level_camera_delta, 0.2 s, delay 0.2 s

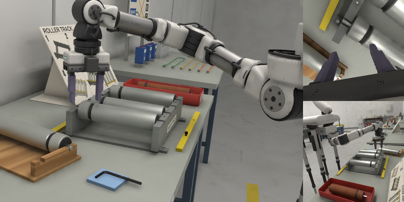R -155 257 908, 0 100 1, 86 -1 50, 62. Base. Camera 377, 2 27 96, 100 -9 0

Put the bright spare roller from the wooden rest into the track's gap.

R462503416499457501500 B500500500
